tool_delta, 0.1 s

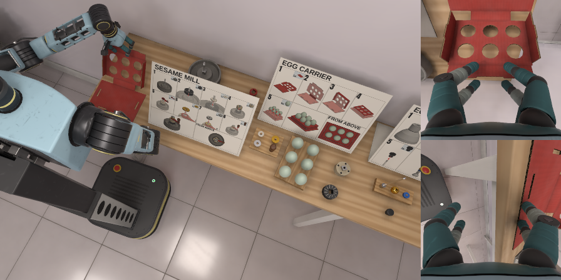R -462 1256 501, 23 81 54, 31 -59 75, 101, tips 18 -58 131, 19 59 131, -19 59 131, -19 -57 131. L -362 1065 770, 6 99 15, -94 0 35, 40, tips 18 28 131, 19 -28 131, -19 -28 131, -19 28 130. Base. Camera 1235, 0 95 33, 100 0 0

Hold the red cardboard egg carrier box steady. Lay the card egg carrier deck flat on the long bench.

R499499503502500500485t500499500i500491502m500493502r500500500 L491500511500512500501t500500500i500499500m500499500r500501500 B500500500
